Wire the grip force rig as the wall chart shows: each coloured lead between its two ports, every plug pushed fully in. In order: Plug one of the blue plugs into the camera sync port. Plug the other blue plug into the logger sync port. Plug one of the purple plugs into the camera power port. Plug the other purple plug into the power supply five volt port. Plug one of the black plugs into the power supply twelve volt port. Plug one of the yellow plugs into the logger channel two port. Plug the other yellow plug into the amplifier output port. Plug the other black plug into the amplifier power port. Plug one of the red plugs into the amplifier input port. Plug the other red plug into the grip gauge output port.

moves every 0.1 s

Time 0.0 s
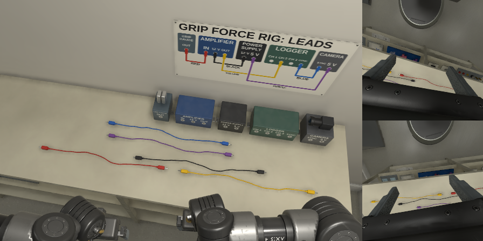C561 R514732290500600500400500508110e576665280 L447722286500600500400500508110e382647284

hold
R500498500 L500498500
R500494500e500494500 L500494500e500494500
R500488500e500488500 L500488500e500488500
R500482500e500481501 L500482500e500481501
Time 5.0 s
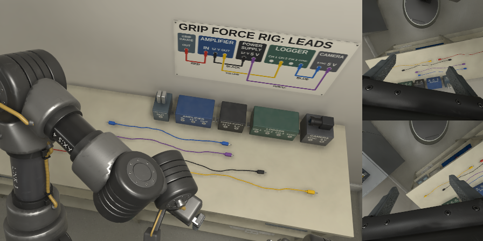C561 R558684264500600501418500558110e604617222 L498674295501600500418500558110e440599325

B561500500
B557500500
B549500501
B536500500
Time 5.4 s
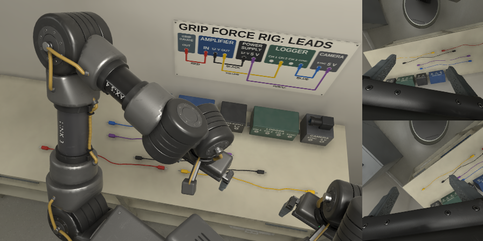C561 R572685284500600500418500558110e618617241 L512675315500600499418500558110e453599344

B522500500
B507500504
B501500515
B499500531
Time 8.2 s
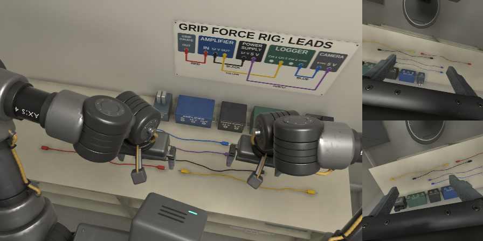C561 R544686320497600502402497522110e606619303 L479674320500600500402500518110e414599325

R485507513504508507500e502516514
R482508516505510509500
R478509518505512511500e502524519
R474509520505515513500e503528520
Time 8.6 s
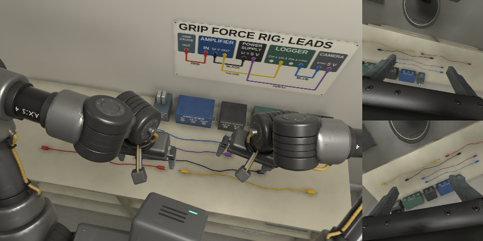C561 R537689326486599509408484535110e607625308 L479674320500600500402500518110e414599325

R470509522504518516500e502533522
R468507523504520519500e503536521
R466506524502522522500e504540520
R465503525501525525500e503544520
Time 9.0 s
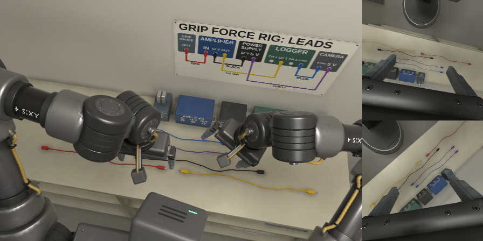C561 R525691335466592519427461556110e608638316 L479674320500600500402500518110e414599325

R464500526498528528500e503548519
R465496528496530531500e502553517
R467493530493532535500e502557514
R471489532490535538500e502561512
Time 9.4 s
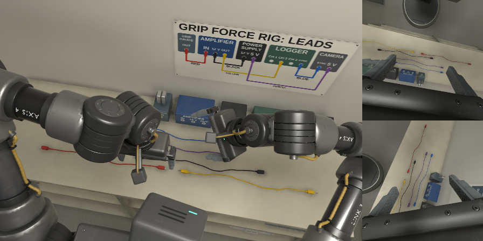C561 R512690346442574532475446580110e608657323 L479674320500600500402500518110e414600325

R479486534487537541500e500563508
R487486536484538543500e500567504
R497485539481539546500e500569499
R508488541479540548500e498570494
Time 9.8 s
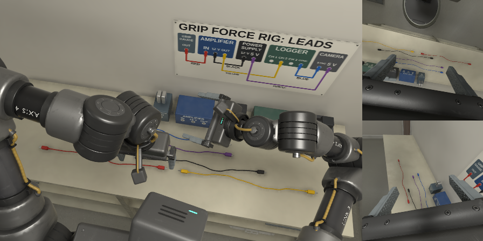C561 R507685360428546552544471585110e608681325 L479675320500600500402500518110e414599326

R521490543477541551500e497571488
R534496543475541552500e496570483
R546505542474542555500e495571478
R551515540472542557500e491568475
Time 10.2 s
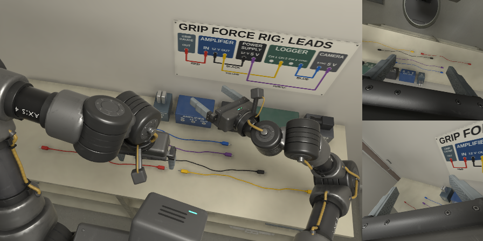C561 R521684376441522578578541547110e607707320 L479674320500600500402500518110e414600325

R547524536471540558500
R535533532470535558500
R522541528471532558500e478547482
R513548525471531558500e474543484
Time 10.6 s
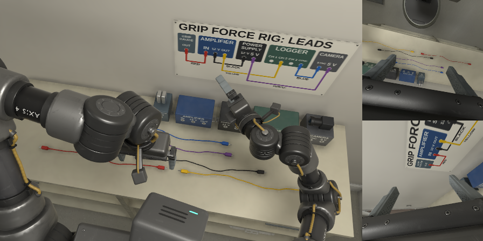C561 R534697388465520592532594491110e601727312 L479674320500600500402500518110e414599325

R508553520472531556500e474537486
R507557515473531553500e474533486
R507560509475531550500e475531485
R509563504476533547500e476529483
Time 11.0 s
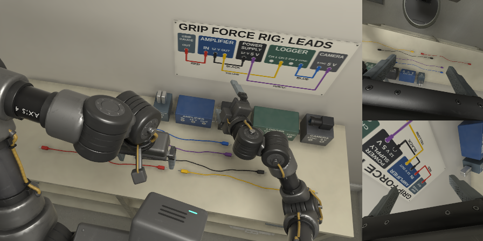C561 R537719394484536592456581461110e592740306 L479674320500600500402500518110e414599325

R511563498478534542500
R515564492480535538500e481525479
R518563485482535534500
R522561480483535529500
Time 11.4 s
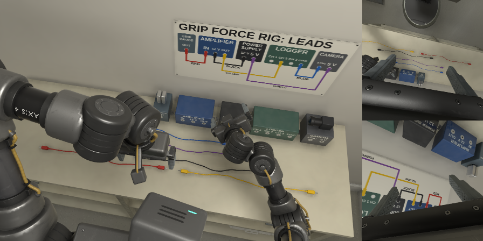C561 R543743390502556583410538477110e584750298 L479674320500600500402500518110e414600325

R523559476484534526500
R524554473486532522500e488517476
R522548472488530518500
R520543472489527514500
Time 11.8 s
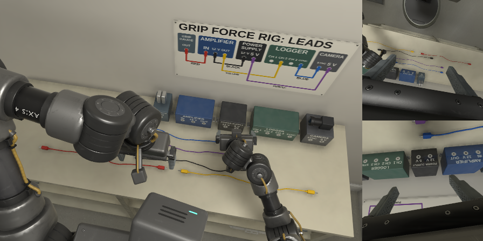C561 R551763380515572568401509513110e580757288 L479674320500600500402500518110e414599325

R516538473490524511500
R513531476492520509500
R510523480494516507500
R507517485495512505500e493506491
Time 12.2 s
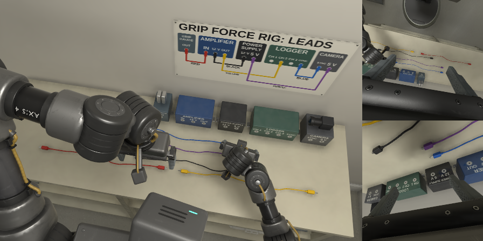C561 R556775371522580555407500537110e579761281 L479674320500600500402500518110e414599325

R504510491497508502500
R502504496
hold
hold
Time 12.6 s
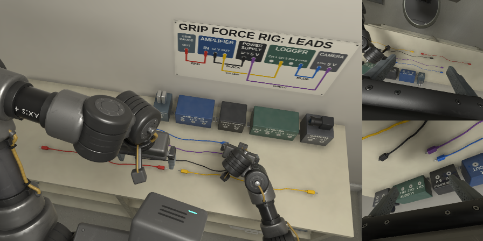C561 R557776370524582553409500542110e578761280 L479674320500600500402500518110e414599325

hold
hold
R499501502499503501494
R499502505498507501485
R498504508497512502500
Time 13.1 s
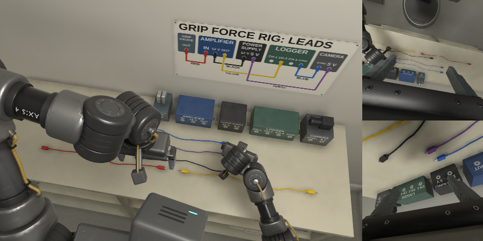C561 R557777371526583550411500547097e577761282 L479674320500600500402500518110e414599325

R497505510497515502483
R496506510497516502500
R496506510496516502491
R496506509496516503500
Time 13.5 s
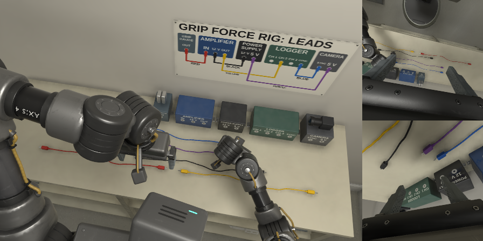C561 R556779374533585541421500562079e575758290 L479674320500600500402500518110e414599325

R496506510497516503493
R496506509497516503500
R496506510498516503493
R496507509498516504500
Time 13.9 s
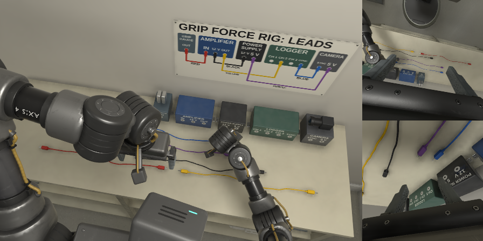C561 R554782378537588529438500579065e571754297 L479674320500600500402500518110e414599325

R496508509498515503494
R496508509497516504500
R495508509498516504494
R495508508498516504500
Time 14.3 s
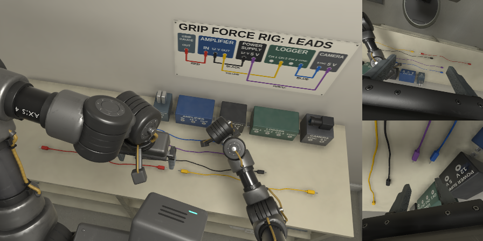C561 R552785382538591518457500590053e566751303 L479674320500600500402500518110e414599325

R495508508499515503495
R496508508499516504500
R495509507499516504496
R495509507499516504500
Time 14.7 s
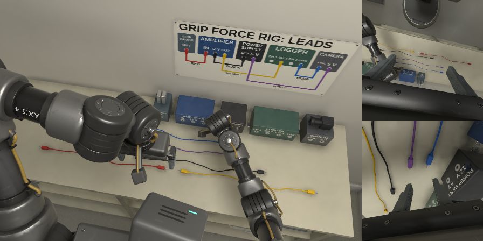C561 R550788385536593508477500597044e561747308 L479674320500600500402500518110e414599325

R494510507499515504495
R495510508500516504500
R494511508500516504497
R494511508500516504500
